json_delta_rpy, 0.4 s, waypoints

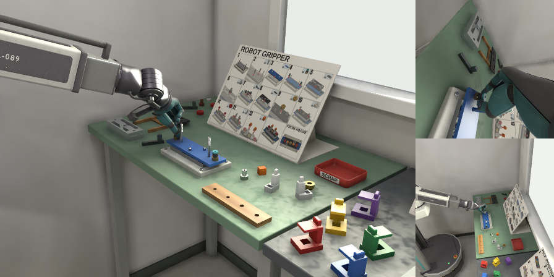R 647 -197 59, 39 -32 -87, 64 77 0, 0, tips 15 35 122, 16 62 122, 6 36 87, -8 31 78, -18 33 70. Base. Camera -281 -968 529, 76 53 -38, 58 -82 0

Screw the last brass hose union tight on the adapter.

{"arm": {"position": {"x": -0.1, "y": 1.0, "z": -1.4}, "rotation": {"roll": -0.1, "pitch": 0.5, "yaw": -19.9}, "thumb": {"thumb_x": 0.9, "thumb_y": 10.0, "thumb_z": -3.9}, "index": {"index_x": 1.1, "index_y": -7.7, "index_z": -2.1}, "middle": {"middle_x": 0.0, "middle_y": -3.5, "middle_z": -6.9}, "ring": {"ring_x": 0.1, "ring_y": -1.7, "ring_z": -6.6}, "little": {"little_x": 2.7, "little_y": -0.8, "little_z": -6.7}}, "base": {"forward": 0.0, "left": 0.1, "turn_left": 0.0}}
